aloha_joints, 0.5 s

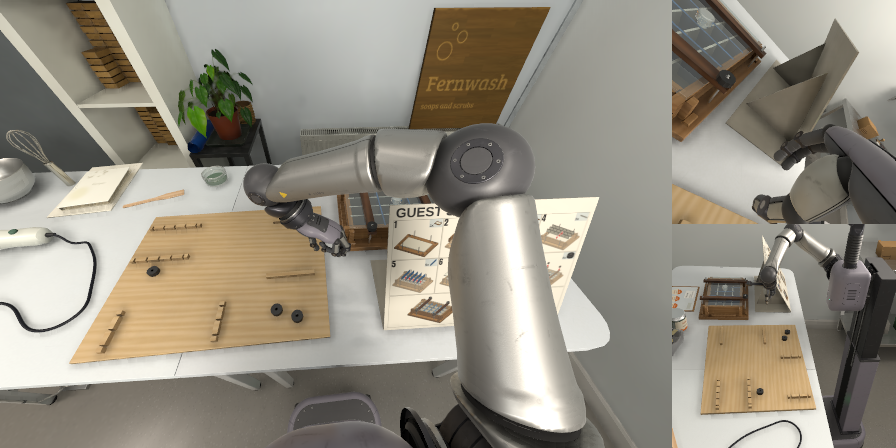R joints 129 6 56 93 126 103 -8, 416 -18 152, 0 0 -100, -27 -96 0, 38, tips 13 14 104, 20 64 105, 5 65 105, -8 34 55. Torso joints 843. Base. Head -6 49. Camera 127 -7 563, 66 -6 -75, -10 -100 0
[2.249, 0.099, 0.984, 1.617, 2.203, 1.792, -0.141, 0.48, 0.013, 0.014, 0.104, 0.020, 0.064, 0.105, 0.005, 0.065, 0.105, -0.008, 0.034, 0.055, 0.843, 0.000, 0.000, 0.000, -0.098, 0.850]

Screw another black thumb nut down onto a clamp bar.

[2.247, 0.103, 0.982, 1.615, 2.200, 1.792, -0.147, 0.48, 0.013, 0.014, 0.104, 0.020, 0.064, 0.105, 0.005, 0.065, 0.105, -0.008, 0.034, 0.055, 0.843, -0.054, 0.050, 0.000, -0.098, 0.849]
